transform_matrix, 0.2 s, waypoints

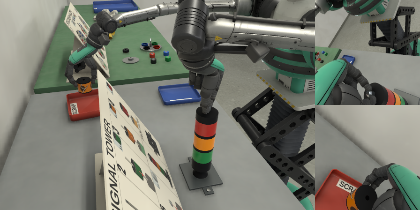R 751 -93 109, -1 -1 -100, 99 11 -1, 43, tips 15 17 124, 24 76 125, 6 75 125, -10 43 56, -22 42 51. L 434 300 216, 1 0 -100, 59 81 1, 1, tips 16 -36 123, 16 -60 124, 7 -45 63, -10 -43 56, -22 -41 51. Base. Camera 614 761 518, -13 -84 -53, -99 15 -1
right matrix: -0.109 0.994 -0.008 0.751 0.994 0.109 -0.009 -0.093 -0.008 -0.008 -1.000 0.109; gripper: 0.043; thumb: 0.015 0.017 0.124; index: 0.024 0.076 0.125; middle: 0.006 0.075 0.125; ring: -0.010 0.043 0.056; little: -0.022 0.042 0.051
left matrix: -0.806 0.592 0.015 0.434 0.592 0.806 -0.004 0.300 -0.014 0.006 -1.000 0.216; gripper: 0.001; thumb: 0.016 -0.036 0.123; index: 0.016 -0.060 0.124; middle: 0.007 -0.045 0.063; ring: -0.010 -0.043 0.056; little: -0.022 -0.041 0.051
base: 0.000 0.000 0.000

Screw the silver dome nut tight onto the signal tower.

right matrix: -0.109 0.994 -0.008 0.751 0.994 0.109 -0.009 -0.093 -0.008 -0.009 -1.000 0.109; gripper: 0.029; thumb: 0.016 0.031 0.122; index: 0.023 0.068 0.124; middle: 0.006 0.068 0.123
left matrix: -0.433 0.901 0.011 0.434 0.901 0.433 -0.001 0.299 -0.006 0.009 -1.000 0.217; gripper: 0.000; thumb: 0.016 -0.044 0.120; index: 0.017 -0.051 0.121; middle: 0.007 -0.044 0.063; ring: -0.011 -0.043 0.056; little: -0.021 -0.041 0.051
